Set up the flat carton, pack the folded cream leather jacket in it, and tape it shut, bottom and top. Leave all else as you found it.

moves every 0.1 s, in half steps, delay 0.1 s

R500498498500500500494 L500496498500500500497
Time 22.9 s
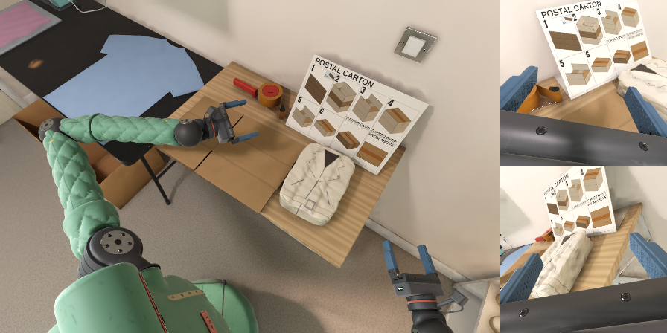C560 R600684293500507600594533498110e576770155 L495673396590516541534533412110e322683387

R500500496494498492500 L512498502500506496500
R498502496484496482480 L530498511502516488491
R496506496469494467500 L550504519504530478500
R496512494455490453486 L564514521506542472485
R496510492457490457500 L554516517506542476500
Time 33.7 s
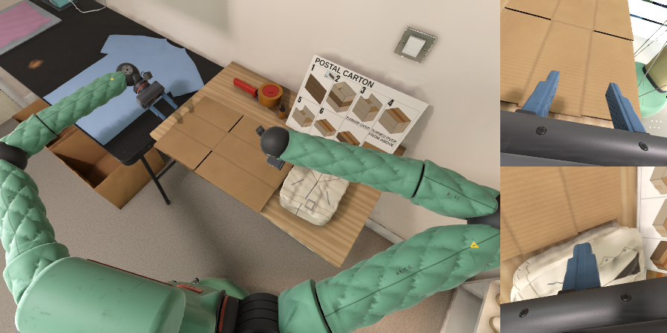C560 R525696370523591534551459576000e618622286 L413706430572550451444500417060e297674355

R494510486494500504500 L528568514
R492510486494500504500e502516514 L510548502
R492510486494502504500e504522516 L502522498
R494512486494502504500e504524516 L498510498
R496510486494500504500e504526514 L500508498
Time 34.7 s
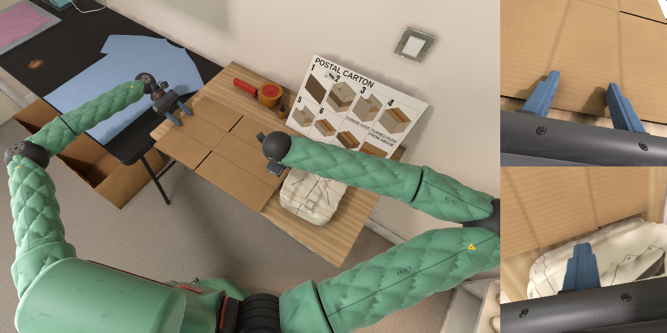C560 R523701365518595526553469579000e620629286 L420721435572550451443500418060e305682360

hold
L494502502
L488504506
L482504510e512500508
L480504512
L478504512
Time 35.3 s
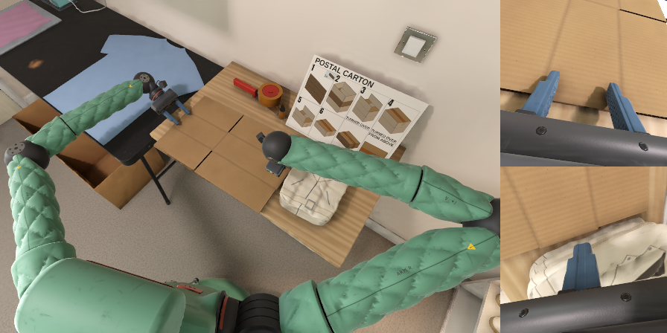C560 R523701365518595526553469579000e620629287 L418721436572549451444500417060e305681361

L478502510
L486490506
L490476504
L476468514
L458472525
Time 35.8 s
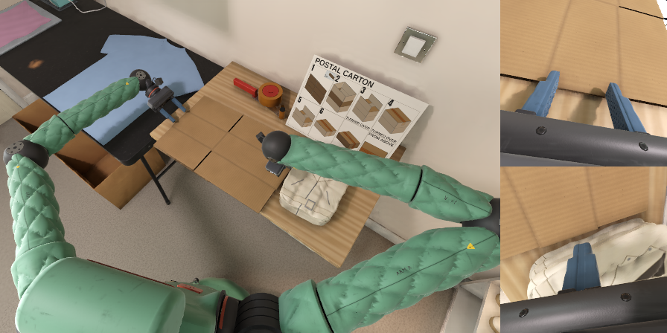C560 R523701365518595525553469579000e620629286 L414720439572550451444500417060e305680360

L468484519
hold
hold
hold
R512528514 L504500494
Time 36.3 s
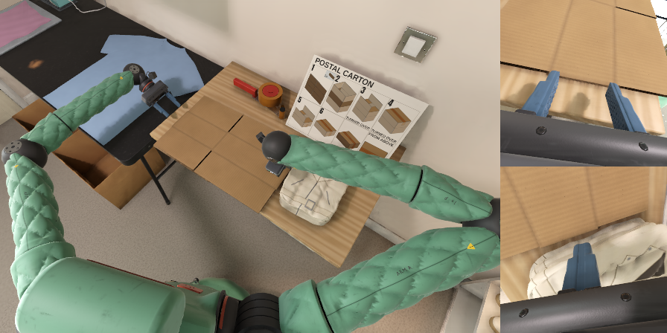C560 R523701365518595526553469579000e620629286 L408716443571550451443500417060e305679360

R523558532 L510502490
R527572538e500532528 L514504488
R527566532e502530522 L516504488
R526542514e506530508 L514504488
R524518496e514534492 L512502488
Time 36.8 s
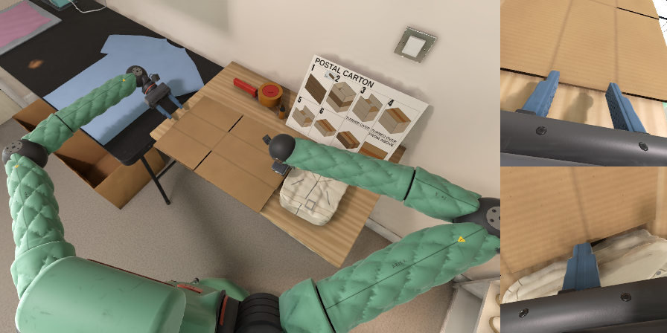C560 R529717373518595525553469579000e621636290 L412718441571550451443500418060e305680360

R520502486e516530484 L508498490
R522500482e514530482
R522498482
R522498484
R514498490
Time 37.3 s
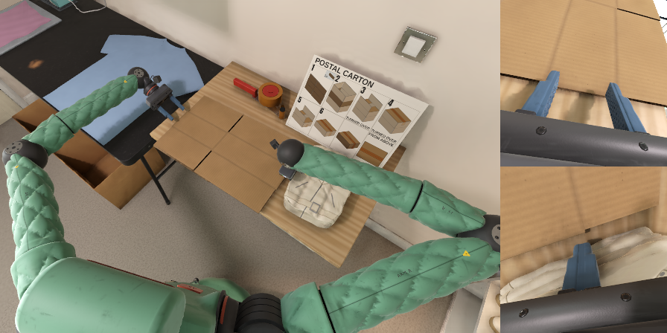C560 R535718369518595526553469579000e626644283 L413718439571550451444500417060e305680360

hold
hold
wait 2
R480506478 L498512498e512506506
R465512459 L500524498e516510510
R463514459 L500522498
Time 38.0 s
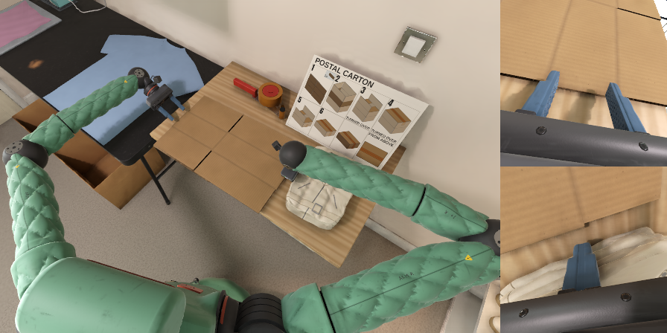C560 R534720366518595525553469579000e627644282 L413720439571550451444500417060e305681361

R471512469 L498510498
R482510482 L498504498
R494510492 L498504498
R500508496 L498504498
R500506498 L498506498
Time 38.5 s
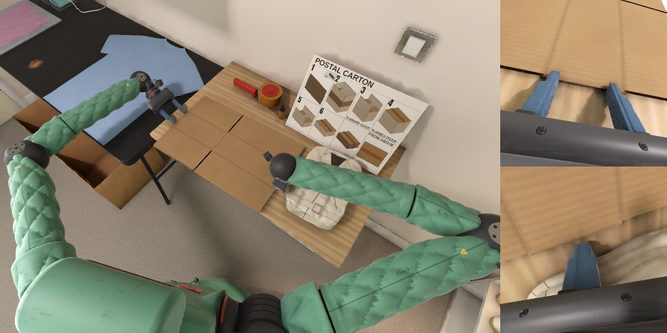C560 R529723360518595526553469579000e626645284 L413723439572550451443500418060e305682361

hold
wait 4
R498496500
hold
hold
hold
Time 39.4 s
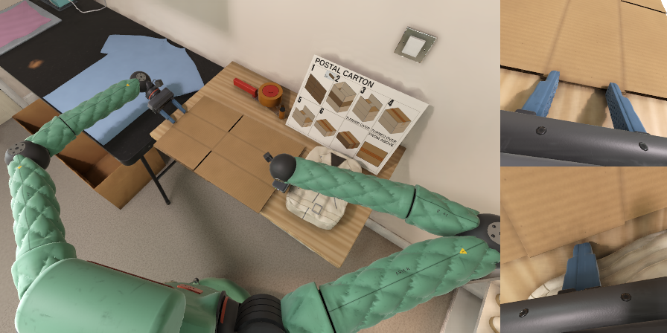C560 R529724360518595526553469579000e626645284 L413723439572549451443500418060e305682361

R488498506
R478498512
R476496514 L498504498
R478494512 L498500498
R482488508e488486524
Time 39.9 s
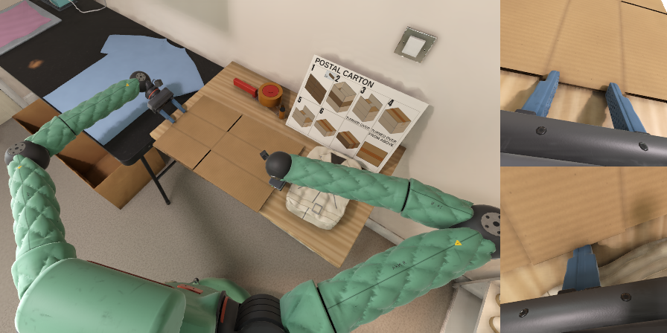C560 R526724363518595525553469579000e624644289 L413723440572549451444500417060e305682361

R488478504502500502500e492486512
R492466502e496486502
R492452504e496484500
R488440506e494480502
R484430508e490472506
